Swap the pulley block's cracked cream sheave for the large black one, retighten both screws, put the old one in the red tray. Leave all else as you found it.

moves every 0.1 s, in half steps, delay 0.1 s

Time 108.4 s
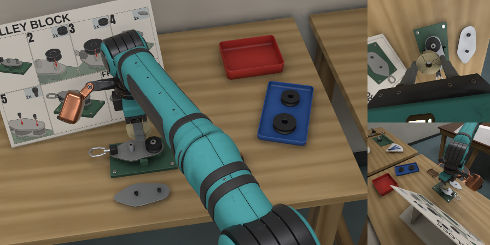C547 R460736465500600500514500401057

R604498604502492496500
R604498604502492496500
R605500606502492496500
R605500606500492497500
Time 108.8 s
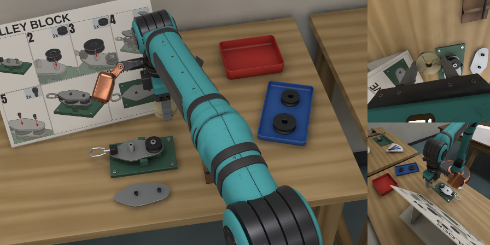C547 R476737481502600500519500402057

R605500606500492500500
R605500603500490503500
R604500604501490504500
R603500603501490507500
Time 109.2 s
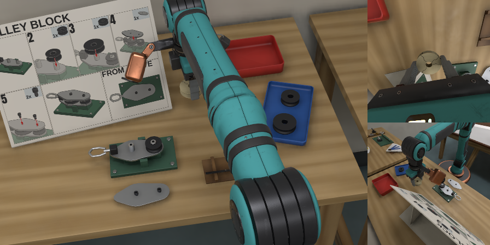C547 R492737498501600500523500403057

R603500603499490506500
R603500603499492506500
R604506604500500503500
R602512605500510500500
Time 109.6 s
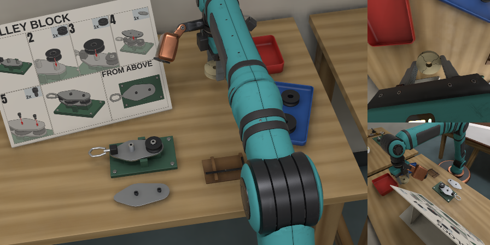C547 R508737514497600499528500404057

R601518607502518499500
R601520607502520496500
R601520607502522496500
R597520599502520496500
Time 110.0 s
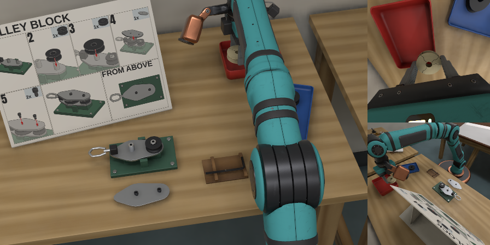C547 R524741530498600499518500402057

R572514573502516496500
hold
hold
R506496501
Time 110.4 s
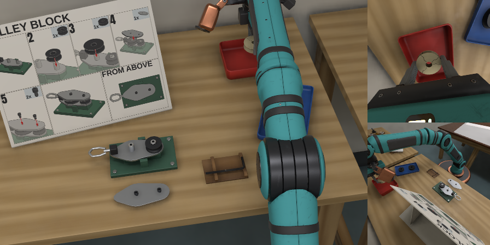C547 R532743540500600500511500401057

hold
hold
hold
hold
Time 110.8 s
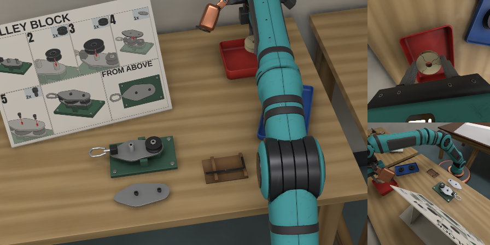C547 R533743540500600500511500401057

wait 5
R500494497
hold
hold
R502496499
hold
hold
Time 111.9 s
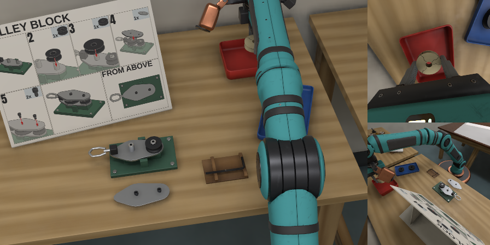C547 R533743540500600500511500401057

hold
R495516494
R489534489
R485550487
R485550487
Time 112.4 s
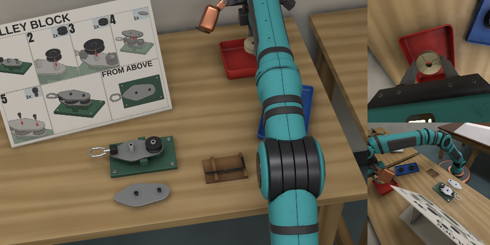C547 R532746539500600500511500401057

R490544490
R495536494
R499526496
R500516497
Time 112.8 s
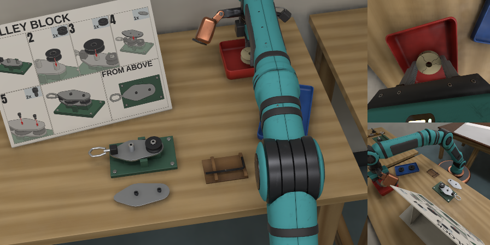C547 R530753538500600500511500401057

hold
hold
hold
R502498499500500500515
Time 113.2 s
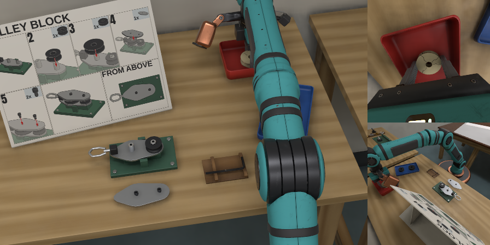C547 R530755538500600500511500401057

hold
hold
R500496497
R500492497
R500472497
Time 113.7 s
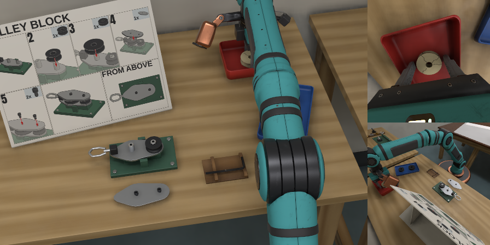C547 R530755538500600500511500401072

R500450497
R500430497
R504424492
R510438464
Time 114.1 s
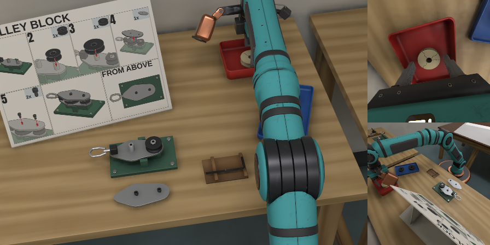C547 R530747538500600500511500401072

R518458432500500500505
R527478395
R533488373500500500497
R536498361
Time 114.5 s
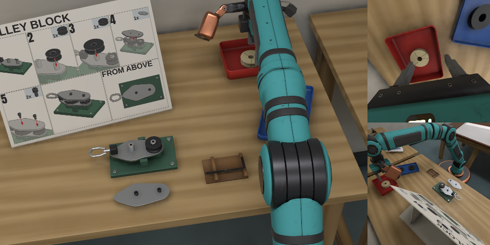C547 R533742526500600500511500401074

R538502357
R538504354
R538504354
R538504354
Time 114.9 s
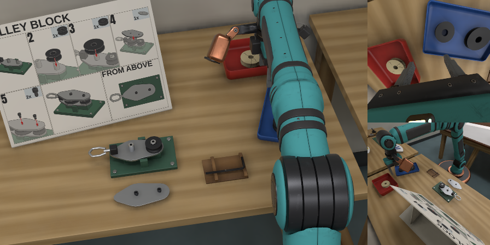C547 R538743504500600500511500401074

R538502354
R538504354
R536502361
R526502396
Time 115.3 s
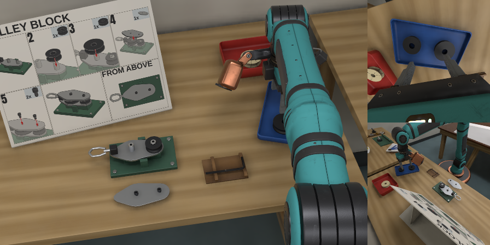C547 R544744482500600500511500401074

hold
hold
hold
R502496496
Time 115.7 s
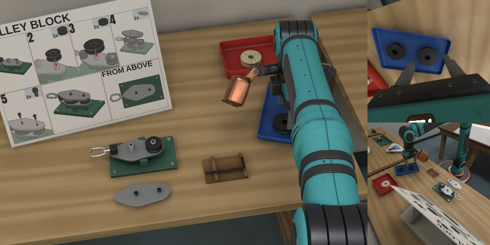C547 R545745475500600500511500401074

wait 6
R498508501
R496522505
R495534506
R496542505
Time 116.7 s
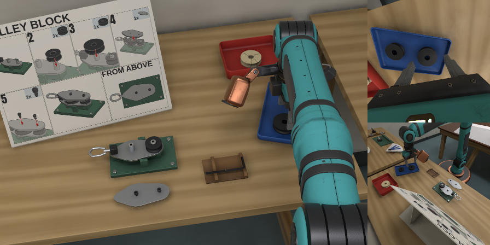C547 R545747475500600500511500401074

R498540501
R500536500
R502528499
R500518497
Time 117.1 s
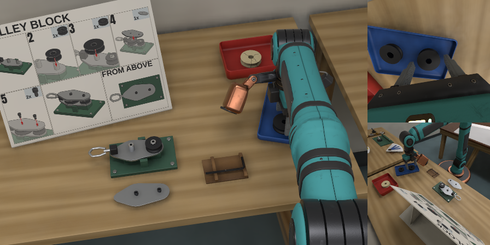C547 R545753476500600500511500401074

hold
hold
hold
R502498499500500500460
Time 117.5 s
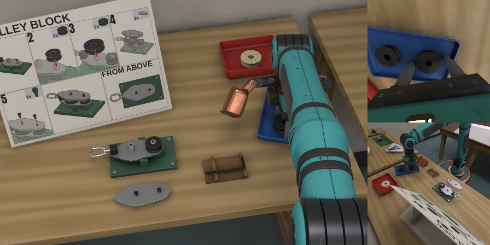C547 R545755476500600500511500401074

R502498499500500500460
R502498499500500500460
R500498497501500502460
R500498497501500502490
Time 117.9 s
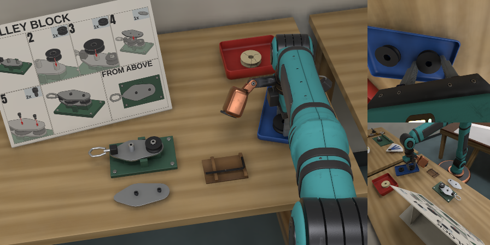C547 R545755476500600500511500401055

R500498497500500500490
R502498499500500500490
hold
hold
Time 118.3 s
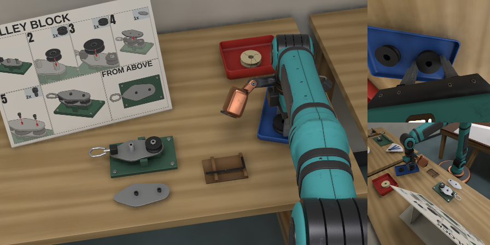C547 R545755476500600500511500401055

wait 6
R503484498
R503468498
R502454496
R494448495
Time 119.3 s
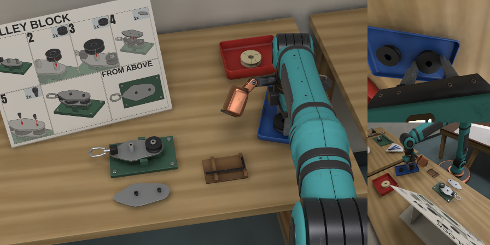C547 R545753476500600500511500401055

R457452488
R416460479
R381466471
R366468467
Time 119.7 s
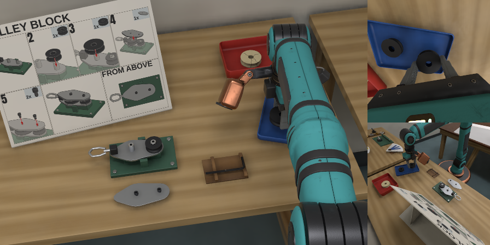C547 R538746474500600500511500401055

R362470466
R362470466
R361470464
R361470464
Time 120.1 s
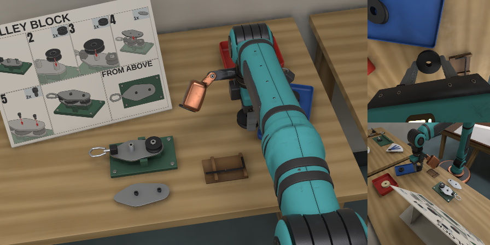C547 R516742470501600500511500401055

R358470464
R359470465
R359474465
R359478465
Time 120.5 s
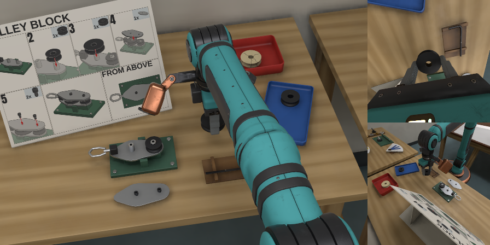C547 R494738465501600500511500401055

R358486464
R356494465
R356500465
R360504467
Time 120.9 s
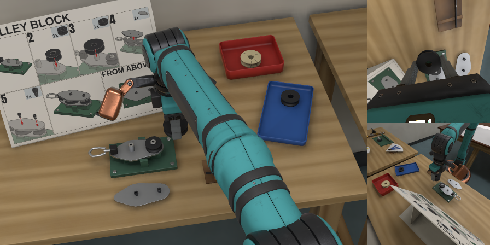C547 R472736460501600500511500401055

R380508469
R405512475
R439518484
R469520489
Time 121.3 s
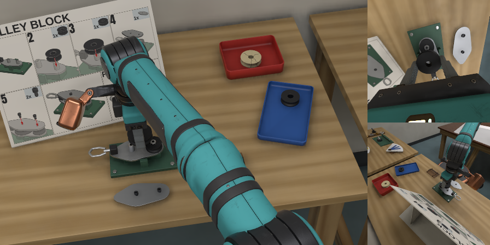C547 R454738456500600500511500401055

R488516494
hold
hold
hold
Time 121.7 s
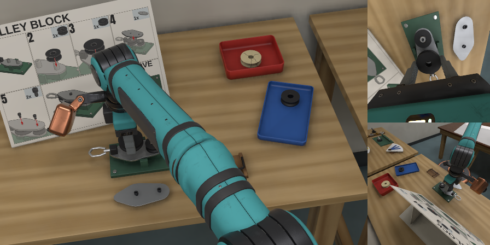C547 R451741456500600500511500401055

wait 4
R502500499
R500504500
R500510500
R499514498
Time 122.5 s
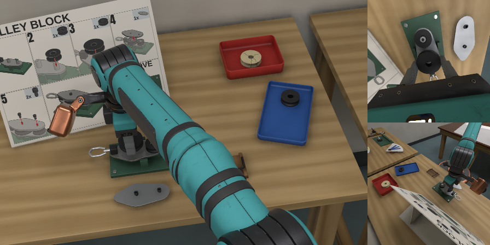C547 R451742456500600500511500401055

R500518497
R500520497
R503520498
R502518499
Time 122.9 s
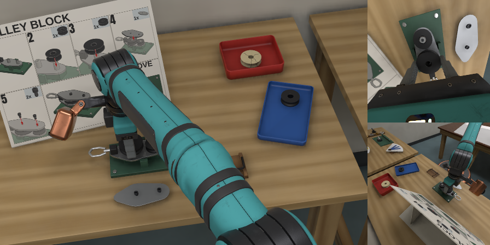C547 R451745456500600500511500401055

R502514499
R502508499
R500504497
hold
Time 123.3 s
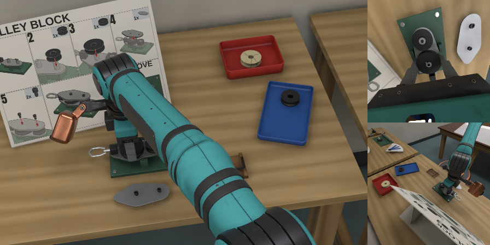C547 R451747456500600500511500401055

hold
R500498497500500500519
hold
hold
hold
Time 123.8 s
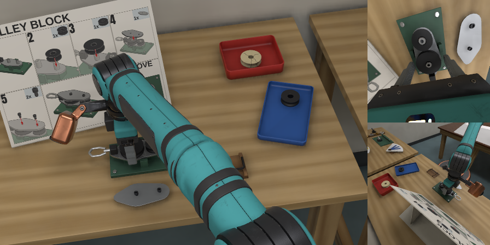C547 R451747456500600500511500401074

R503494498
R503482498
R503466498
R502454499
R501450492
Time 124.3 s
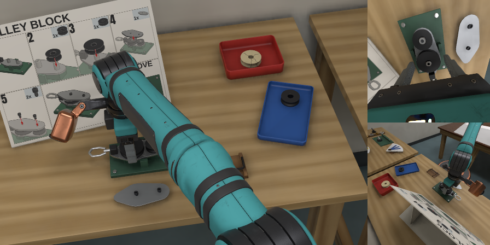C547 R451744456500600500511500401074

R506462462
R512476425500500500506
R520492386
R523504363
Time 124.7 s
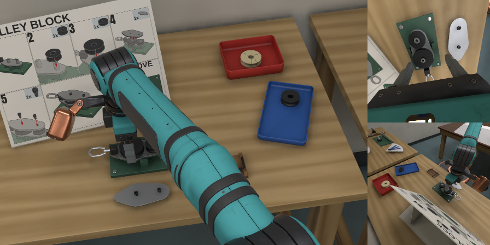C547 R452740447500600500511500401080

R521514370
R518522392500500500500
R512532430
R506536462
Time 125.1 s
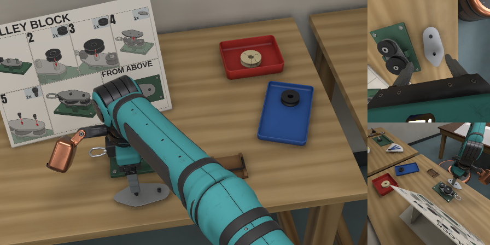C547 R454743430500600500511500401080

R505528484
hold
hold
hold
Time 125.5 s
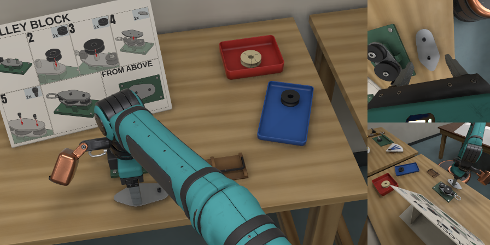C547 R455747428500600500511500401080

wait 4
R500510500
R500522500
R497534500
R499536498
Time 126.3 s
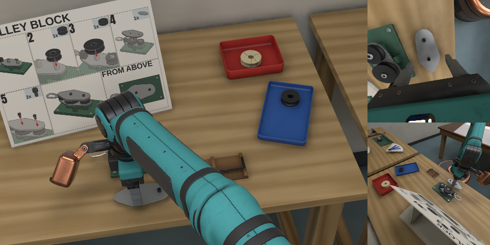C547 R455750428500600500511500401080

R499534498
R500530497
R502524499
R502516499
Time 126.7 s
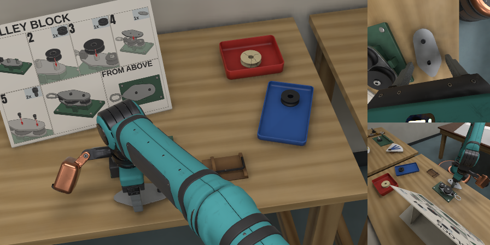C547 R454755428500600500511500401080

hold
hold
hold
R500498497500500500460
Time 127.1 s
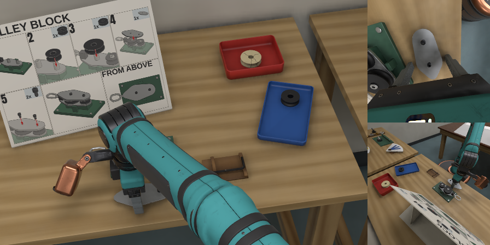C547 R455756428500600500511500401080

R500498497500500500460
R500498497500500500460
R502498499501500502490
R502498499501500502490
R502498499501500502490
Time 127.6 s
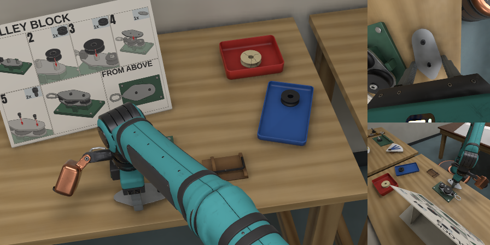C547 R454756428500600500511500401062

hold
R500498497500500500500
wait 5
R502472499
R502446499
R502422499
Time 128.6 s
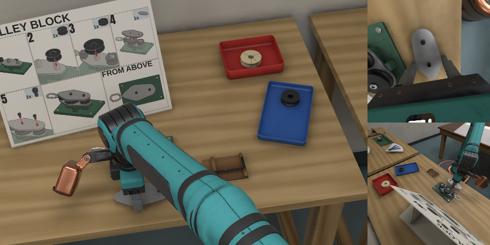C547 R454755428500600500511500401062

R502414499
R499418506
R499428518
R495450549
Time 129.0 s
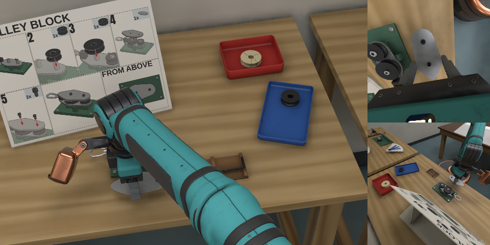C547 R454743429500600500511500401062

R493472579
R489486603
R487496611
R488498605
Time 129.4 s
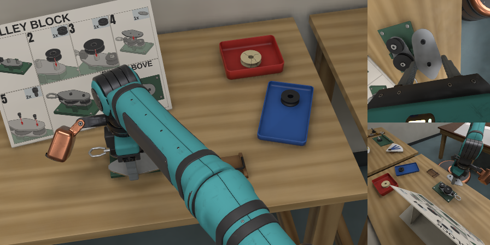C547 R453738441500600500511500401062

R491500593
R495506565
R497510535
R500510513
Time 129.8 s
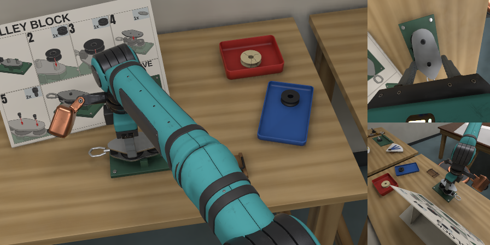C547 R452739455500600500511500401062

hold
hold
hold
hold
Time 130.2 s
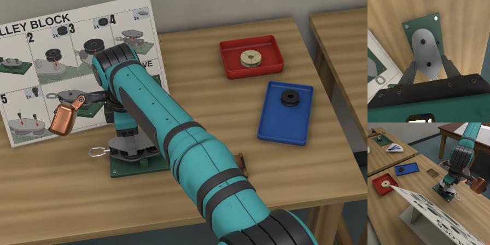C547 R452741456500600500511500401062

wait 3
R500498497
R499500498
R499504498
R502506499
R502508499
R502508499
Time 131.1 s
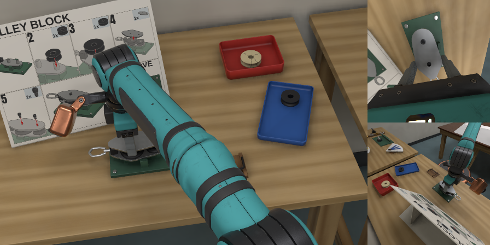C547 R451742456500600500511500401062

R500506497
R500504497
hold
hold
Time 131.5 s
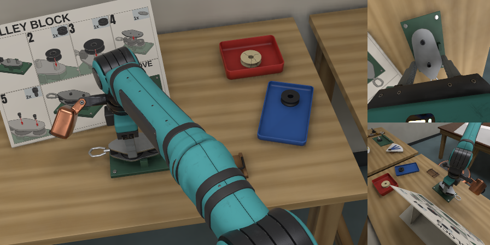C547 R451743456500600500511500401062

hold
R502498499500500500514
hold
hold
hold
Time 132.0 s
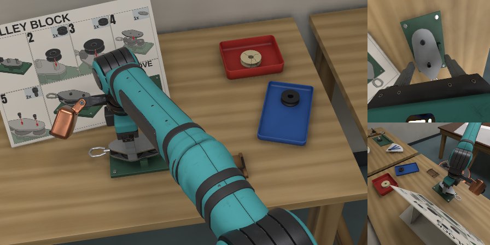C547 R451743456500600500511500401076

R502494496
R502488496
R502482496
R500478497
R502480499500476500500
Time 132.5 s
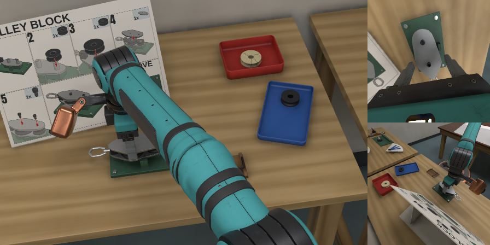C547 R451742456500600500511500401076

R499484498500432500500
R500492497500390500460
R499496496500364500460
R500498497500354500460
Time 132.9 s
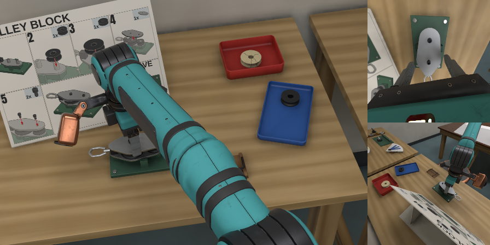C547 R451740456500600500554500416053

R499498498500350500463
R499498498500350500500
R499500498500350500500
R500502497502360499500
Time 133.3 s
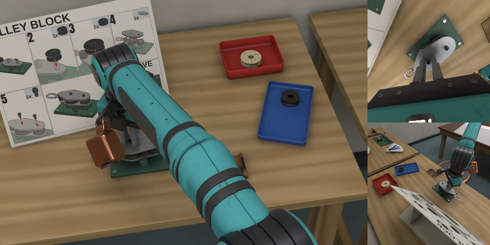C547 R451740456499600500598501480016

R500502497502398499500
hold
hold
hold
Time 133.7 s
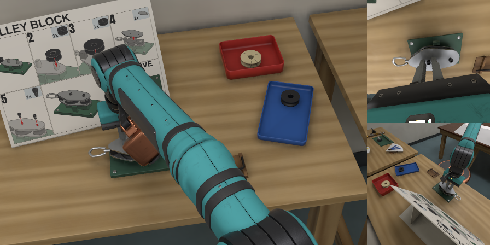C547 R451741456500600500597500524016

hold
hold
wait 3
R502496499500546500484
R503498498500590500500
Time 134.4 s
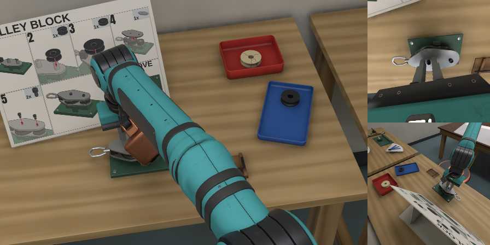C547 R451741456500600500597500524014

R502498499500630500500
R502498499500644500500
R502498499500650500500
R502498499500650500500
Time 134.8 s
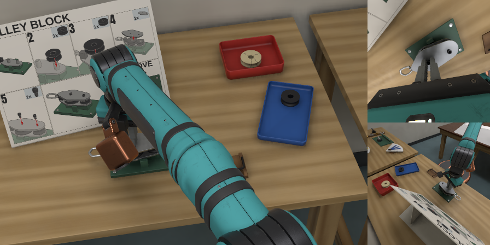C547 R451741456501600500592500461008

R503498498501650502500
R503498498501650502500
R503498498501652502500
R503498498501652502500
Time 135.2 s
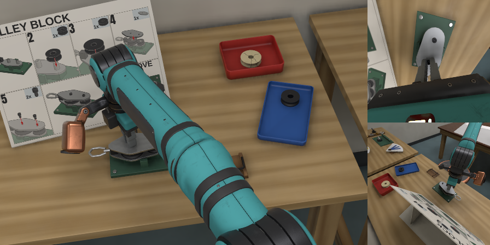C547 R451741456501600500535499406008

R503498498503652500500
R503498498503650500500
R503498498502650499500
R502498496502652499500
